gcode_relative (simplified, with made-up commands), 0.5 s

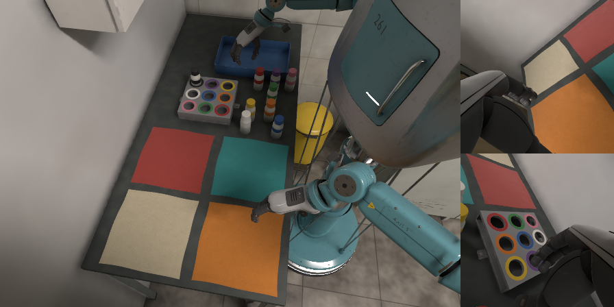R 263 -451 155, 0 -1 -100, 98 17 0, 44, tips 15 17 124, 21 76 125, 4 77 125. L 334 170 203, 0 0 -100, -98 19 0, 96, tips 15 12 123, 21 -106 124, 4 -106 125. Base. Camera 506 400 885, -11 -53 -84, -98 21 0

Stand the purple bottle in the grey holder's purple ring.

T1 G91 G1 X-90.9 Y17.3 Z-0.9 A-0.1 B-0.1 C10.0 S44.1
